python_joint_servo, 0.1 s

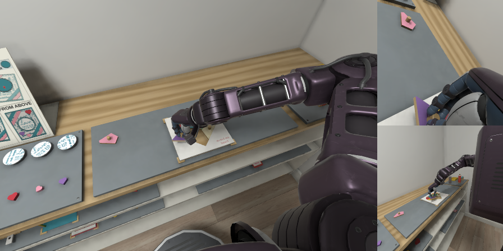R joints 93 60 -112 132 44 -52 63, 428 -130 73, 0 1 -100, 89 45 1, 3, tips 12 31 104, 20 46 105, 5 48 105, -8 35 47, -18 35 43. Torso joints 636. Base. Head -22 52. Camera 120 -30 530, 57 -23 -79, -37 -93 0
arm.servo_j([1.625, 1.046, -1.958, 2.307, 0.765, -0.914, 1.099])
arm.gripper.move(0.003)
arm.move_thumb(0.012, 0.031, 0.104)
arm.move_index(0.020, 0.046, 0.105)
arm.move_middle(0.005, 0.048, 0.105)
arm.move_ring(-0.008, 0.035, 0.047)
arm.move_little(-0.018, 0.035, 0.043)
torso.move(0.636)
base.move(0.000, 0.000, 0.000)
head.move(-0.383, 0.908)

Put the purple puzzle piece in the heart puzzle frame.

arm.servo_j([1.596, 1.098, -1.939, 2.344, 0.704, -1.014, 1.229])
arm.gripper.move(0.000)
arm.move_thumb(0.014, 0.041, 0.101)
arm.move_index(0.019, 0.041, 0.104)
arm.move_middle(0.005, 0.042, 0.103)
arm.move_ring(-0.009, 0.035, 0.047)
